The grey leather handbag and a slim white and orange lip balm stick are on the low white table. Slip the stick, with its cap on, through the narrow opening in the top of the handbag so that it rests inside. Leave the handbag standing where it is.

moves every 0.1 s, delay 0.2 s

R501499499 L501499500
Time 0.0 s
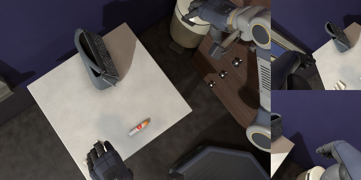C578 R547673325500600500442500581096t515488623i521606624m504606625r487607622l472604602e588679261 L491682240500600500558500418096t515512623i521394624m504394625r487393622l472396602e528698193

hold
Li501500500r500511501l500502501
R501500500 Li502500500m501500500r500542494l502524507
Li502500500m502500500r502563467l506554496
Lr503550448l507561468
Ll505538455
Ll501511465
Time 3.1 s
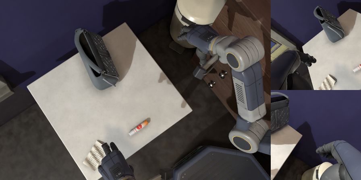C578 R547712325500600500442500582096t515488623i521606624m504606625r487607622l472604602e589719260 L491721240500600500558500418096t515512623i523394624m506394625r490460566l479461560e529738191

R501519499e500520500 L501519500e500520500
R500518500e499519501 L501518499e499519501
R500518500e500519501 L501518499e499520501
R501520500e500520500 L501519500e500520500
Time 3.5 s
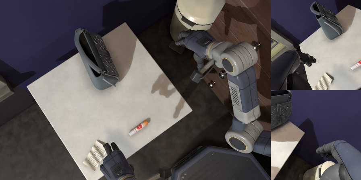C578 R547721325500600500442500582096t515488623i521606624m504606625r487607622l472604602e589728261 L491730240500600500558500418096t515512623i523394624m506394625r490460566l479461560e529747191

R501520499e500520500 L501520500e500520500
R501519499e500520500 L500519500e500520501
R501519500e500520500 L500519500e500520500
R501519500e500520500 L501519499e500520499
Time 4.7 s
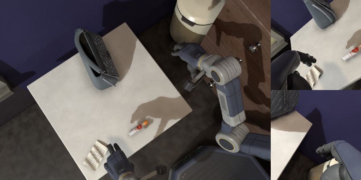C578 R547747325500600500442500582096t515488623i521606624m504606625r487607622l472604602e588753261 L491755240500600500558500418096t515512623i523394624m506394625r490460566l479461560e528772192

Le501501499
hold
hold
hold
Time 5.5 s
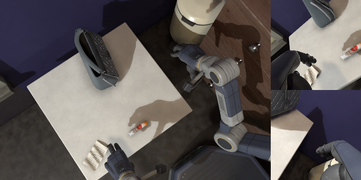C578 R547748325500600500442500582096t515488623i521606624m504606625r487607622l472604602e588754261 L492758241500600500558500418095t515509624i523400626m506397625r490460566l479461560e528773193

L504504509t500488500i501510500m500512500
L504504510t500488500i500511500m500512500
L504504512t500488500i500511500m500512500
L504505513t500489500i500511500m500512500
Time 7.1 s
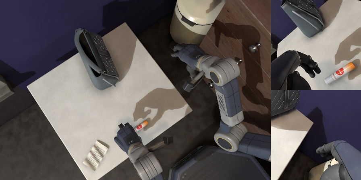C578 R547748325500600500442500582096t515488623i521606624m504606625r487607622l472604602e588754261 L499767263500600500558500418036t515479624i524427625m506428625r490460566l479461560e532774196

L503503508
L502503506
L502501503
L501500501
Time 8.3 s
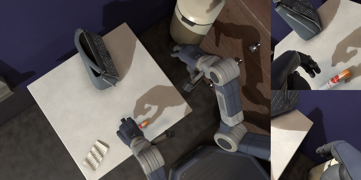C578 R547748325500600500442500582096t515488623i521606624m504606625r487607622l472604602e588754261 L500768267500600500558500418036t515479624i524427625m506428625r490460566l479461560e533774196

L501501499
L501503499
L500505500
L500506500
L501507500
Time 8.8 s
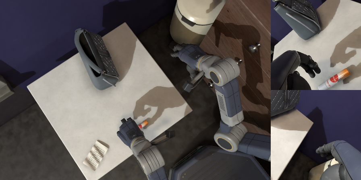C578 R547748325500600500442500582096t515488623i521606624m504606625r487607622l472604602e588754261 L500770267500600500558500418036t515479624i524427625m506428625r490460566l479461560e533774195

L501508500
L501508500
L501507499
L501507499
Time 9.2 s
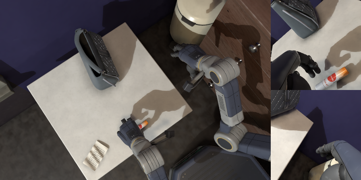C578 R547748325500600500442500582096t515488623i521606624m504606625r487607622l472604602e588754261 L501773267500600500558500418036t515479624i524427625m506428625r490460566l479461560e535775193

L500507500
L500506500
L500505500
hold
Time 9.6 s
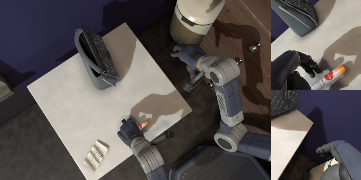C578 R547748325500600500442500582096t515488623i521606624m504606625r487607622l472604602e588754261 L501777267500600500558500418036t515479624i524427625m506428625r490460566l479461560e537776191

L501500499
hold
hold
Lt500496500i500503500m501504500
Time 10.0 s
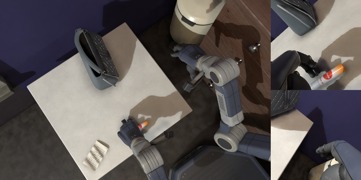C578 R547748325500600500442500582096t515488623i521606624m504606625r487607622l472604602e588754261 L501777266500600500558500418036t515479624i524427625m506428625r490460566l479461560e537776191

Lt500495500i500504500m501505500
Lt500495500m500505500
Lt500496500i500504500m500505500
Lt500496500i500504500m500505500
Lt500496500m500505500
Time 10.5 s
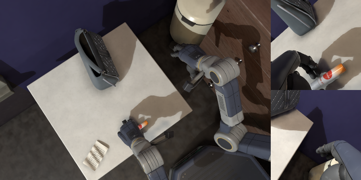C578 R547748325500600500442500582096t515488623i521606624m504606625r487607622l472604602e588754261 L501777267500600500558500418027t515474624i524431625m506433625r490460566l479461560e537776191

Lt500496500i500504500m500505500
Lt500496500i500504500m500505500
Lt500496500m500505500
Lt500501500i500504501m500500499
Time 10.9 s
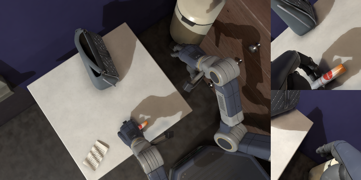C578 R547748325500600500442500582096t515488623i521606624m504606625r487607622l472604602e588754261 L501777267500600500558500418017t515469624i524436625m506439626r490460566l479461560e537776191

Li500504500m500500499
Li500505500
Lt500495499i500501499m500502500
Lt500490498i499502499m500504499r500500499l500500499
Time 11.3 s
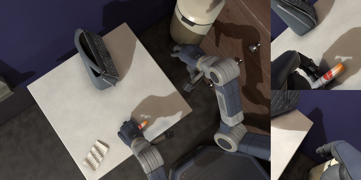C578 R547748325500600500442500582096t515488623i521606624m504606625r487607622l472604602e588754261 L501777267500600500558500418015t515470625i524439626m507440625r490460566l479461560e537776191

Lt501486496i499504498m499506498r500500497l501500497
Li499505498
Li499506498r500500497l501499497
Lt501489497r500500497l500500498
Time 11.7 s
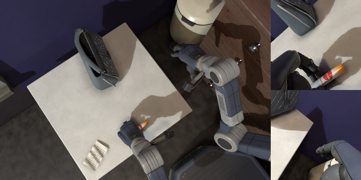C578 R547748325500600500442500582096t515488623i521606624m504606625r487607622l472604602e588754261 L501777266500600500558500418013t515468624i523440625m507441625r490460564l479461558e537776191

Ll500500498
Lr500500497l500500498
hold
Lr500499497l500499498
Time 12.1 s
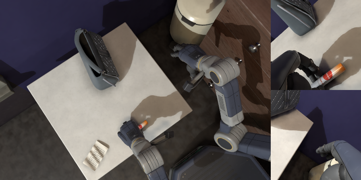C578 R547748325500600500442500582096t515488623i521606624m504606625r487607622l472604602e588754261 L501777267500600500558500418012t515468624i523440625m506441625r491460560l479460554e537776191

L500497500
L500495500
L501493499r499499499l500499498
L501491499
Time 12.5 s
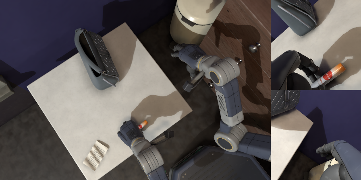C578 R547748325500600500442500582096t515488623i521606624m504606625r487607622l472604602e588754261 L500776267500600500558500418012t515468624i523440625m506441625r491459557l479459552e537776192

L500489499
L500488499r500499499
L500486500
L500485501
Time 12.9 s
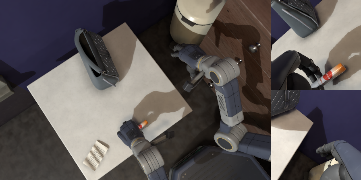C578 R547748325500600500442500582096t515488623i521606624m504606625r487607622l472604602e588754261 L500772266500600500558500418012t515468624i523440625m506441625r490458557l478459551e535775194

L500485501
L500485501
L500485502
L499487503
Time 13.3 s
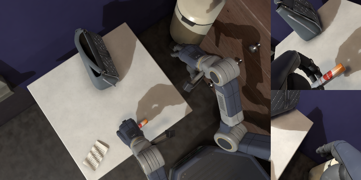C578 R547748325500600500442500582096t515488623i521606624m504606625r487607622l472604602e588754261 L500766267500600500558500418012t515468624i523440625m506441625r490458556l478459551e531773198

L499493502
Lt500489497m500506497r500499500
hold
L501499499
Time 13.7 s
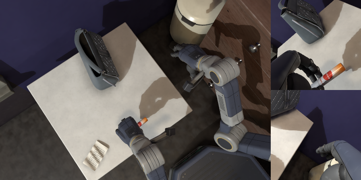C578 R547748325500600500442500582096t515488623i521606624m504606625r487607622l472604602e588754261 L500762268500600500558500418012t515468624i523440625m506441625r490458556l478459551e529771201

hold
L500498500500501501500
L499495501500502503500
L499492502500503505500
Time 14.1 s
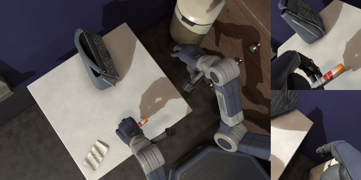C578 R547748325500600500442500582096t515488623i521606624m504606625r487607622l472604602e588754261 L500762268500600500558500418012t515468624i523441625m506442625r490457556l478459551e529771201

L499491503500505506500
L499490503499505506500
L499488503499505506500
L499487504500506507500
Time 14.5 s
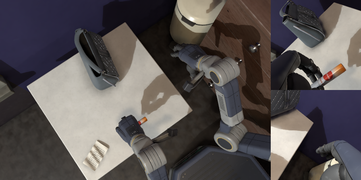C578 R547748325500600500442500582096t515488623i521606624m504606625r487607622l472604602e588754261 L499758269491600499552504415012t515468624i523441625m506442625r490457556l478459551e528770203

L499486505500507508500
L499486505499507508500
L498486505499507509500
L497485506499508509500
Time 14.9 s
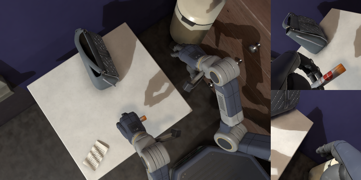C578 R547748325500600500442500582096t515488623i521606624m504606625r487607622l472604602e588754261 L498753271480598500542509410012t515468624i523441625m506442625r490457556l478459551e525768205

L497483507500508509500
L497483507500508510500
L497482507499508510500
L497482507499508510500
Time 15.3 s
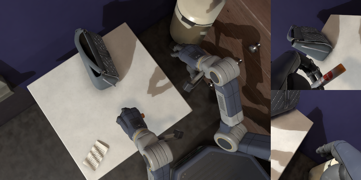C578 R547748325500600500442500582096t515488623i521606624m504606625r487607622l472604602e588754261 L495746274466594502529513405012t515468624i523441625m506442625r490457556l478459551e522765208

L496483508499509510500
L496483509499509511500
L495482510500509511500
L494482510500509511500
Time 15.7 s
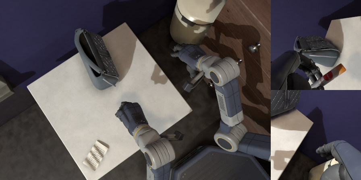C578 R547748325500600500442500582096t515488623i521606624m504606625r487607622l472604602e588754261 L493738278452587506514515402012t515468624i523441625m506442625r490457556l478459551e518761211

L493482511499509511500i500504499
L493483512499509511500
L493483513500509510500
L493484514500509510500
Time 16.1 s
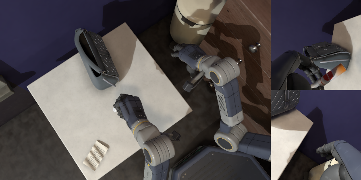C578 R547748325500600500442500582096t515488623i521606624m504606625r487607622l472604602e588754261 L489730284439578512498514401012t515468624i524441625m506442625r490457556l478459551e514757213

L493485514499509511500
L492485515499509511500
L491485516500509510500
L491486516500509510500
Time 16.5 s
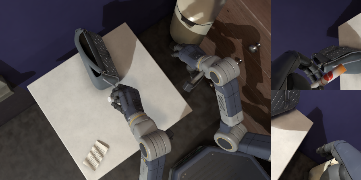C578 R547748325500600500442500582096t515488623i521606624m504606625r487607622l472604602e588754261 L485723291429568520482511402012t515468624i524441625m506442625r490457556l478459551e510752214

L490487516499509510500
L489488517499508510500
L490488518500508510500
L491490518500508509500
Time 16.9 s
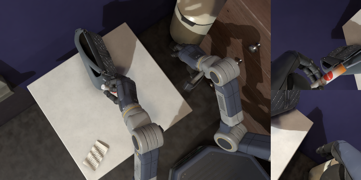C578 R547748325500600500442500582096t515488623i521606624m504606625r487607622l472604602e588754261 L480717299423557529468506405012t515468624i524441625m506442625r490457556l478459551e506748215

L490491518500507509500
L489493519500507509500
L489495520500507508500
L490496520500507508500
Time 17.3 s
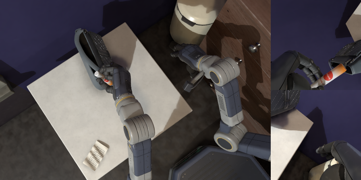C578 R547748325500600500442500582096t515488623i521606624m504606625r487607622l472604602e588754261 L475713308420546538457500410012t515468624i524441625m506442625r490457556l478459551e504744216

L490496520500507508500t501488497i499505499
L490497520500506507500
L490497520500505506500
L491498521499505506500
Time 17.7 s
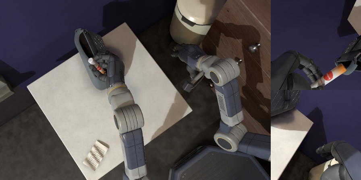C578 R547748325500600500442500582096t515488623i521606624m504606625r487607622l472604602e588754261 L471711316419538545450495414012t515468624i524441626m506442625r490457556l478459551e503741218

L491500521500505506500
L490501520500505505500
L489502519500504505500
L489502518500504505500
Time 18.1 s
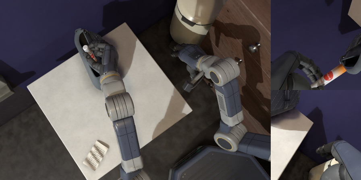C578 R547748325500600500442500582096t515488623i521606624m504606625r487607622l472604602e588754261 L465711327420531551444489418012t515468625i524441626m506442625r490457556l478459551e502735221

L491502517500503503500
L492501515500503503500
L493502514500503503500
L493502514500502502500
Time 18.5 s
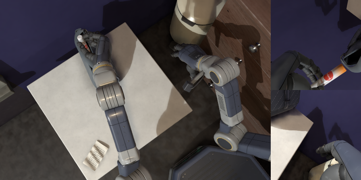C578 R547748325500600500442500582096t515488623i521606624m504606625r487607622l472604602e588754261 L461712336421527555440485421012t515468625i524441626m506442625r490457556l478459551e502730224

L494502513500501502500
L496502509
L499501504
hold
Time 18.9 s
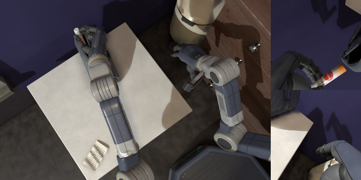C578 R547748325500600500442500582096t515488623i521606624m504606625r487607622l472604602e588754261 L457713341421525556440483422011t515468625i524441626m506442625r490457556l478459551e503725227

L501499499
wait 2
L501501501
L501502502
L502502503
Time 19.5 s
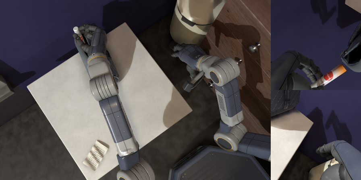C578 R547748325500600500442500582096t515488623i521606624m504606625r487607622l472604602e588754261 L457713342421525556440483422011t515468625i524441626m506442625r490457556l478459551e503725228

L502502503
L501504502
L501505501
L502506501
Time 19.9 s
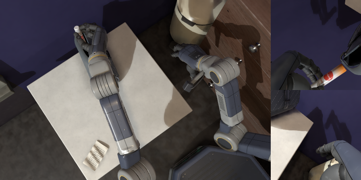C578 R547748325500600500442500582096t515488623i521606624m504606625r487607622l472604602e588754261 L458715343421525556440483422011t515468625i524441626m506442625r490457556l478459551e504725228

L502506500
L501506499
L501505499
L501504500
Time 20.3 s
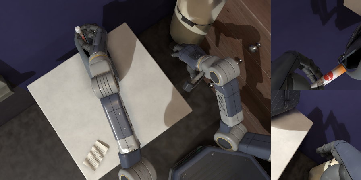C578 R547748325500600500442500582096t515488623i521606624m504606625r487607622l472604602e588754261 L458718344421525556439483422011t515468625i524441626m506442625r490457556l478459551e505726228

L501503500
hold
hold
hold
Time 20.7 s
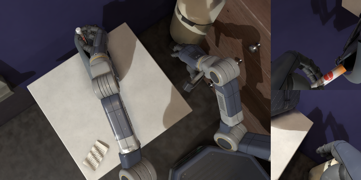C578 R547748325500600500442500582096t515488623i521606624m504606625r487607622l472604602e588754261 L458720344421525556440483422011t515468625i524441626m506442625r490457556l478459551e505727228

hold
L501500499t502488496i499506498m500505498
L500500498
L499501498
L500502498
L501503498
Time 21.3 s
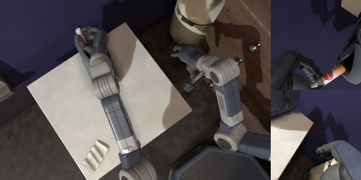C578 R547748325500600500442500582096t515488623i521606624m504606625r487607622l472604602e588754261 L458721344421525556439483422011t516468624i524441626m507442625r490457556l478459551e505728228

L501504498
L501505498
L501505498
L501506498
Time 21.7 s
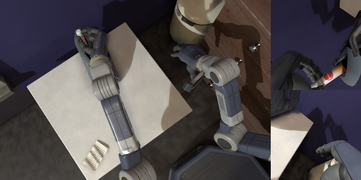C578 R547748325500600500442500582096t515488623i521606624m504606625r487607622l472604602e588754261 L458723343421525556439483422011t516468624i524441626m507442625r490457556l478459551e505729227

L501506498
L501505498
L501505498
L502506498
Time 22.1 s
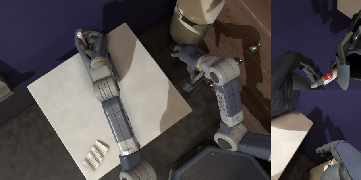C578 R547748325500600500442500582096t515488623i521606624m504606625r487607622l472604602e588754261 L458726343421525556439483422011t516468624i524441626m507442625r490457556l478459551e505731226

L502506498
L502505498
L502504498
L502504498
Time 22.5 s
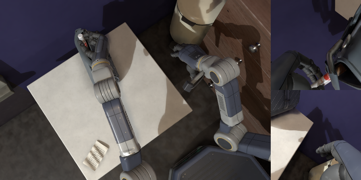C578 R547748325500600500442500582096t515488623i521606624m504606625r487607622l472604602e588754261 L458729342421525556439483422011t516468624i524441626m507442625r490457556l478459551e505734225

L501504498
L501503498
hold
hold
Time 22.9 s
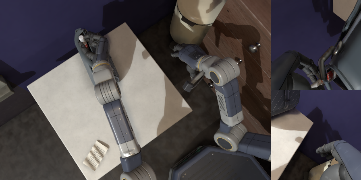C578 R547748325500600500442500582096t515488623i521606624m504606625r487607622l472604602e588754261 L458731341421525556439483422011t516468624i524441626m507442625r490457556l478459551e505735224

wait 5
Lt500494499i499503499m500502499
Lt500501500i500501500m500501500
Lt500501500i500498500m500499500
Lt500502500i500497500m500497500
Lt500503500i500496500m500496500
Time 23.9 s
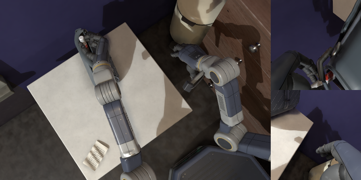C578 R547748325500600500442500582096t515488623i521606624m504606625r487607622l472604602e588754261 L458731341421525556439483422014t516470625i524440626m507441625r490457556l478459551e505735224

Lt500507500i500491500m500491500r500501502l500501501
Lt500509500i500489500m500489500r500500504l500502505
Lm500491500r500501504l500501504
Lr500503504
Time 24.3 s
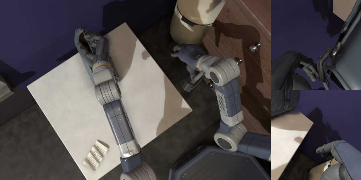C578 R547748325500600500442500582096t515488623i521606624m504606625r487607622l472604602e588754261 L458731341421525556439483422026t516475625i524433626m507434625r490458557l478459551e505735224

Lr500502504l501501504
Lr500501505l501501504
Ll501501504
hold
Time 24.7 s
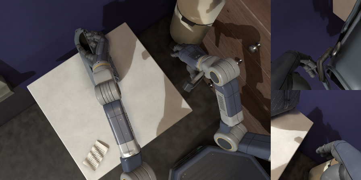C578 R547748325500600500442500582096t515488623i521606624m504606625r487607622l472604602e588754261 L458731341421525556439483422037t515480625i524427626m507427625r490460563l479461557e505735224

hold
L501495499t500507500i500492500m500492500
L501491499t500516500i500484500m500483500
L502489498t500523500i500478500m500477500
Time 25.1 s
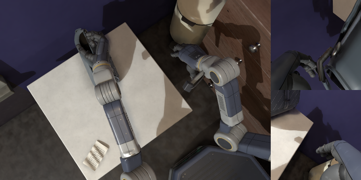C578 R547748325500600500442500582096t515488623i521606624m504606625r487607622l472604602e588754261 L459730341421525556439483422041t515481625i524425626m507426625r490460566l479461560e505735225

L502488498t500522499i500476498m500475500
L502487497t500518498i500483498
L502486496
L502486495m499497500
